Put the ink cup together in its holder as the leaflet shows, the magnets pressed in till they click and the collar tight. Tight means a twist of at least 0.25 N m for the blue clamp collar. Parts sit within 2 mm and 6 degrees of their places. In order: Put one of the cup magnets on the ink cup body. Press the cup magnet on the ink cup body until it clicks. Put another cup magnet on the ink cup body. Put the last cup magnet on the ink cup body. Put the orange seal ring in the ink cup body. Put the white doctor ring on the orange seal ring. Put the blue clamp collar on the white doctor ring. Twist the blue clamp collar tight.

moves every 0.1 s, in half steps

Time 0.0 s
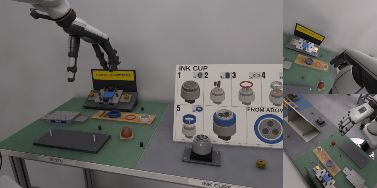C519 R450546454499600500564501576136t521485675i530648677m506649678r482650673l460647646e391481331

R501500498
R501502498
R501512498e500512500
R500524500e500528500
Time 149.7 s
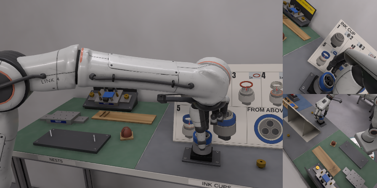C519 R541594416509598517524481595074t521518677i534614678m509614678r486557594l469555585e431525357

R498506493509500495500
R498502496505500497500
R498502499504500498500
hold
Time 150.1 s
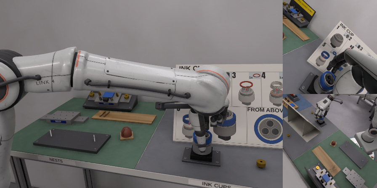C519 R541594416512597522524476594074t521518677i534614678m509614678r486557594l469555585e430524356

hold
R498498499
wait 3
R497498500
R496498502
hold
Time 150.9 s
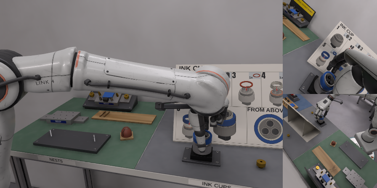C519 R541594416511597522524476594074t521518677i534614678m509614678r486557594l469555585e429524356

hold
hold
R500498500499500502500t500505500i500495500m500495500
R502498501498500506500t500511500i500489500m500489500
R502498501497500507500t500512500i500488500m500488500
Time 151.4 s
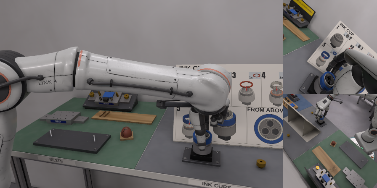C519 R541594416510597521524477594063t521524677i534608678m509608678r486557594l469555585e430525356

R503498500497500507500t500511500i500494500m500490500
R500496500498500506500t500499500m500499500
Rt501510498i499494499m500496498r500500498l501500498
Rt501523494i498488497m499490496r500500496l501501496
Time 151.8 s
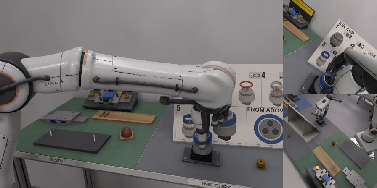C519 R541594416505598519525480595053t522528677i534602678m509603678r486557592l470555583e433526357

Rt502532492i498485496m499486495r500500496
Rt502530493r500500496l501501496
Rt503531493i499483497m500484496r500500496l501501497
Rr500501496l501501497
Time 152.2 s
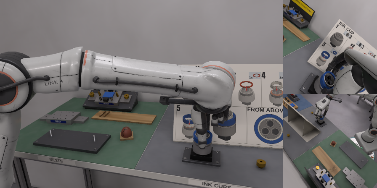C519 R541594416505598519525480595051t521529676i534601678m509602678r486557587l470557578e433526357

Rt503531492m500485496r500501496l500501497
R499496502493500502500
R499492504485500503500t503529493i498486497m500486496r500501496l500501497
R499490507481500505500t503528494m499487496r500501496l500501497
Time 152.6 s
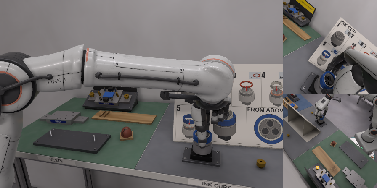C519 R541594417504599512525488596051t521529676i534601678m509602678r486558582l470558574e434526357

R499488507481500505500t502527494i498487497
R498490506483500505500t502526494r499502498l500501498
R497490503487500503500m500488496
Rr499502499
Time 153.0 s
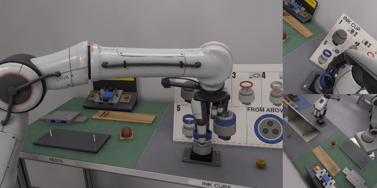C519 R541592417501600501526499597051t521529676i534601678m509602678r486560580l469559572e436527360

R497494500497500500500
hold
hold
hold
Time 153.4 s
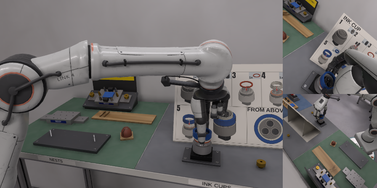C519 R541592417500600500526500597051t521529676i534601678m509602678r485561579l469560572e437527360

R498500499503498497500
R495502496503498493500
R495502496503508493500
R496500499502524494500
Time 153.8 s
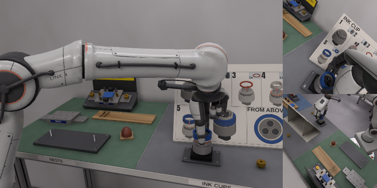C519 R541593417504600502530497595051t521529676i534601678m509602678r485561579l469560572e434526359

R497502500501534498500
R497500500501536498500
R497500500501536498500
R497500500498538499500
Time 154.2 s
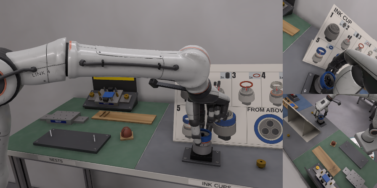C519 R541593417504600501552497586051t521529676i534601678m509602678r485561579l469560572e426523359

R498500499498538499500
R500500503500536497500
R500500503500536497500
R499502504500536497500
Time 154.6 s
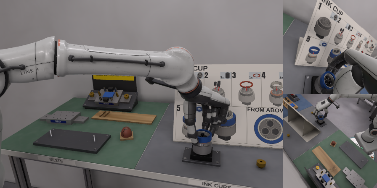C519 R541594417504600499576497565051t521529676i534601678m509602678r485561579l469560572e420522358

R497500503498536499500
R495500503498534499500
R496500502498536499500
R496502499498536499500
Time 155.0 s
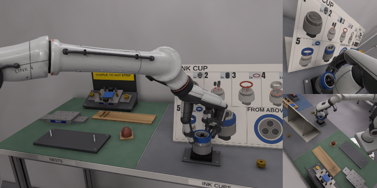C519 R541595418504600498591497542051t521529676i534601678m509602678r485561579l469560572e416521359

R498502499500536500500
R503500497500536500500
R503500500498538499500t503526494
R502502501498536499500
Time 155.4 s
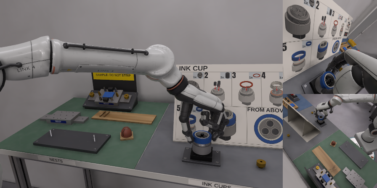C519 R541595417503600498599497515051t521529676i534601678m509602678r485561579l469560572e416521360

R502502501498536499500
R502502501497536500500
R500502503497538500500
R499502502498538499500
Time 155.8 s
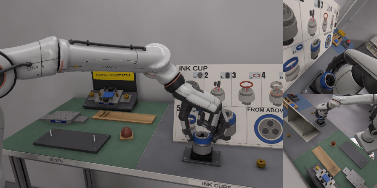C519 R541596417503600496599497487051t520529676i534601678m509602678r485561579l469560572e419522363

R499502502498536499500
R500502500497536500500t505527494i498486497m500487496
R500502500499532502500
R500502500499526502500
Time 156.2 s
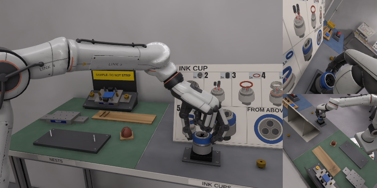C519 R541596417502600496593497463051t521529676i534601678m509602678r485561579l469560572e423524368

R500502500499516502500
hold
R500502500
R500502500498500499500
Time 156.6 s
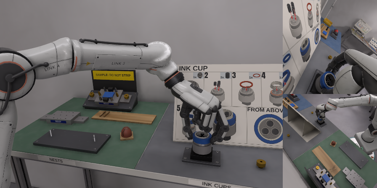C519 R541596417501600495591497459051t521529676i534601678m509602678r485561579l469560572e425524369

hold
hold
R500502497504516501500t504522496i498489498m499489497
R499502494510534500500t504519497i498490498m499491498
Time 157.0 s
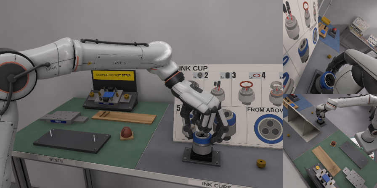C519 R541596417501600498587498451051t521529676i534601678m509602678r485561579l469560572e425525370

R501502496507554501500t504516497i499491498m500492498
R501502498503568500500t503515497i499492498m500493498
R500502500500562500500t502514498
R500502500499544502500t502514498i499493499m500494499
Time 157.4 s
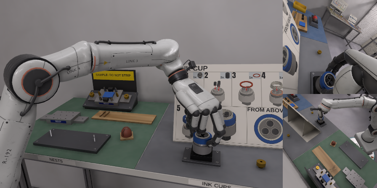C519 R542596417501600501558500419052t522528677i533601678m509602677r485561579l469560572e434530377

R500502500499524502500t502516498i499492499
Rt502517497
Rt503517497i499492498m500493498
Rt503515497
Rt502511499i499494499m500495499
R499498502t501504500i500498500m500498500
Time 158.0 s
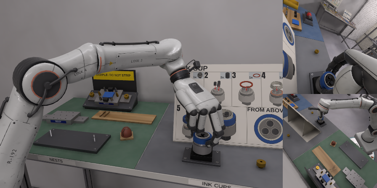C519 R542596417501600500553499415052t521528676i533601678m509602677r485561579l469560572e437532380

R499496502502498501500t500499500i500501500m500501500
R497496500502494501500i500501500m500501500
R497496500500490500500t500499500i500502500m500502500
R498496499500476500500t500498500i500502500m500502500
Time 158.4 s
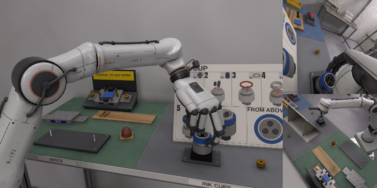C519 R542595417500600500557500418056t521526677i534603678m509604678r485561579l469560572e436532379

R498498499500458500500t500496500i500506500m500504500r500499502l500499502
R497496497500438500500t500498500m500504500r501496505
R496496499501422498500i500503500r500498508l501497507
R497496497501414498500m500501500r500499505l501499504
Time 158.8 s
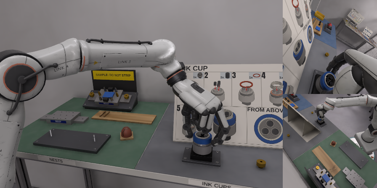C519 R542596417499600499586500450064t521523677i534609678m509609678r486557585l469558576e427525371

R495496496501412498500t501501500r500500503l501498507
R497496497504420498500r500500503l501499506
R497496497504434498500r500500503l501499505
R498496496504442498500r500500503
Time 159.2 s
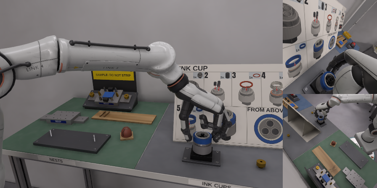C519 R541596418499600499600501507063t521524677i534609678m509609678r486558590l470556583e419522362

R498498496504448498500r500500503
R501496496503454497500r500500503
R500498497501456498500l500500501
R500498497503454500500
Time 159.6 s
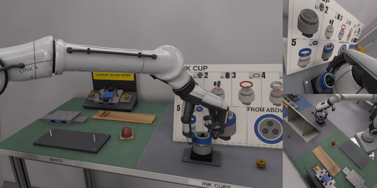C519 R541595417500600499590500543063t522524677i534609678m509609678r486557593l470556584e418521359

R500498497503454500500
R500498497502454501500
R498498499502452501500
R500500497502450501500
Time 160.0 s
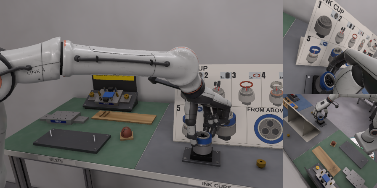C519 R541595418501600499569500572063t522524677i534609678m509609678r486558594l469555585e423523359

R498498496502446501500
R500498497500442503500
R500498497500436503500
R500500497502432504500
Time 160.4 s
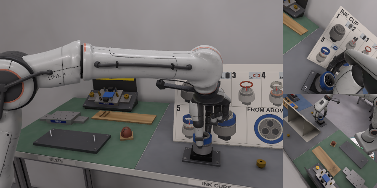C519 R541595417501600499539500592063t522524677i534609678m509609678r486558594l469555585e434526360

R500500497502430504500
R500500497500428503500
R498500499500430503500
R498500499499444504500
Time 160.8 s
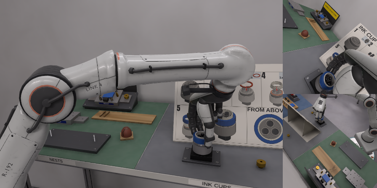C519 R541595417502600501480500598063t522524677i534609678m509609678r486558594l469555585e451536363

R498500499499462504500
R498500499499480504500
hold
hold
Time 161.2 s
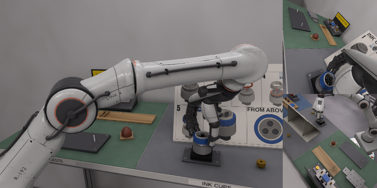C519 R541595417500600501462500593063t522524677i534609678m509609678r486558594l469556585e458542365

hold
hold
hold
R497498500500502500500t500505500i500494500m500495500
R497498500500504500500
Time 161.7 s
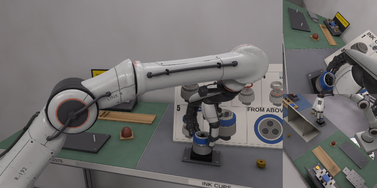C519 R541595417500600500463500593061t522525677i534607678m509608678r486558594l469556585e459542365

R496496499500508500500t500505500i500494500m500495500
R497496497500516500500t500499500i500498500m501500500
R498498499501532498500t501510499i499494499m500495499r500500498l501500498
R498498499501548498500t502522495i499489497m499490497r500500496l501501496
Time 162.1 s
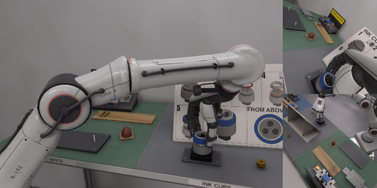C519 R541595417499600500476500597054t521528677i534603678m509604678r486558593l470556584e454539364

R498496499500562497500t502527494i499486497m499488496r500500496
R497496500500572497500t502523495i499488497m500490497r500500496l501501496
R497496500501574496500i498487497m500489497r500500496l501501497
R497496500501574496500t501521496i498488498m500490498r500501496l501501497
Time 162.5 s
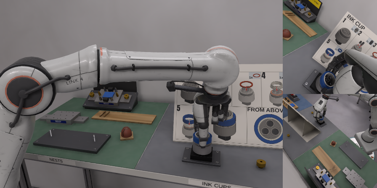C519 R541595417498600500526501596051t522530676i534602678m509603677r486558587l470557579e438528361

R497496500501568496500t501520496r500501496l500501497
R497496500501562496500t501519496i499489498m500491498r500501496l500501497
R497496500501558496500t502517497i499490498m500492498r499501496l500501497
R497496500498556496500t502516497i499491498r499501496l500501497
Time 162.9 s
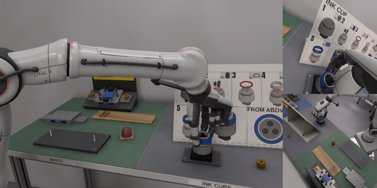C519 R541596417499600501569500573051t521530677i534602678m509603678r486559582l470559575e424523359

R499496502498552496500t502515497m500493498r499501497l500501497
R499496502500548497500t501514497r500502498
R497496500500546497500t501514498i499492499
R497498500498548499500t502515498
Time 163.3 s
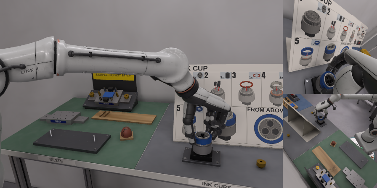C519 R541596417499600501591500542052t521529676i534602678m509603678r486560579l469560572e418521359

R499498502498550499500t502516497
R500498500498552499500t502515497
R499498502498558499500
R500498500497568500500t502514498
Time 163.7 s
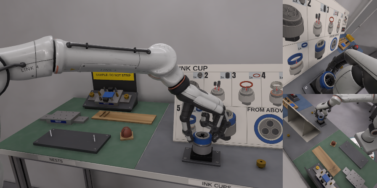C519 R541596417500600501600500509052t522529676i534602678m509603678r486561579l469560572e418521361

R502498501497580500500
R502498501497590500500
R502498501497590500500
R502498501497584500500t501513498i498493499m499494499
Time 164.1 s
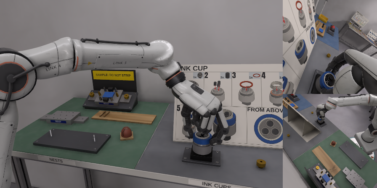C519 R541596417500600502582501442052t522529677i534602678m509603678r486561579l469560572e427526371

R500498500496570502500
R500498500496550502500t502513498m500495499
R500498500499526502500
R500498500499510502500t502512498
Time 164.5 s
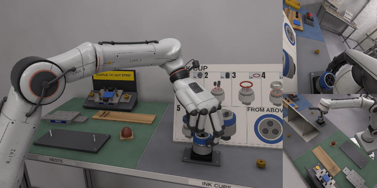C519 R542596417501600501554500416052t521529677i533602679m509603678r486561579l469560572e436532379

hold
Ri500494498
Rt502509499i500495499m500496499
R498498499500498500500t501503500i500498500m500498500
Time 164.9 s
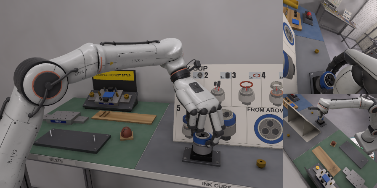C519 R542596417500600500553500415052t521529677i534602678m509603678r486561579l469560572e437533380

Rt500499500i499500500m500501500
R498498499500496500500t500499500i499501500
R498498499500490500500t500499500i500502500m500502500
R498498499500476500500t500498500i500503500m500503500
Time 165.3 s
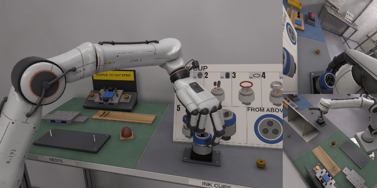C519 R542596417500600500558500419056t521527677i533604678m509605678r486561579l469560572e436532379

R497498497500460500500t500495500i500506500m500505500r500499501l500499501
R496498499500440500500t500497500r500500505l501498505
R496496499501424498500t500499500i500502500m500502500r500498505l500498504
R497496497501416498500t500501500r500498510l501498507
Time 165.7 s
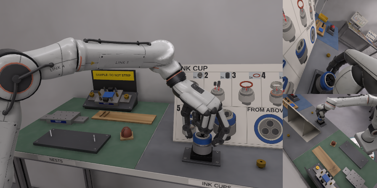C519 R541596417499600499590500456064t521523677i533609679m509609678r486559585l469557577e427525371

R497496497501414498500m500499500r500498507l500500505
R497496497504422498500r500499506l500501504
R497496497504432498500r500500503l500500502
R498496496504440498500r500500503l501499502
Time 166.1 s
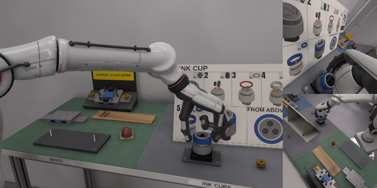C519 R541596418499600498599501511063t521524677i533609679m509608678r486557593l469557582e419522362

R498498496504448498500
R500496497504452498500l501499501
R500498497503454500500l500499501
R500498497503456500500l500499501
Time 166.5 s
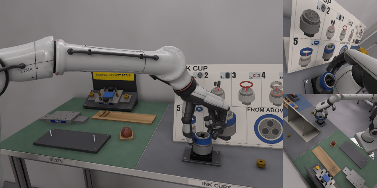C519 R541596417500600499589501546063t521524677i533609679m509608678r486557594l470556584e419521360

R500498497503456500500
R500498497503454500500
R498498499502452501500
R497500497502450501500
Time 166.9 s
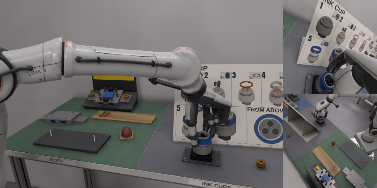C519 R541595417501600499567500575063t521524677i533609679m509608678r486557594l469555584e423523359

R500498497502446501500
R500498497502442501500
R500500497500436503500
R500500497500434503500
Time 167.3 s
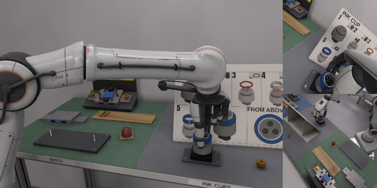C519 R541595417501600499527500596063t521524677i533609679m509608678r486557594l469555584e434526360

R498500499500430503500
R498500499500430503500
R500500497499430504500
R500500497499442504500
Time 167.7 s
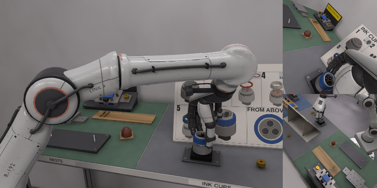C519 R541595417502600500476500597063t521524677i533609679m509608678r486557594l469555584e451536363

R498500499501460506500
R497500500499478504500
R497500500
hold
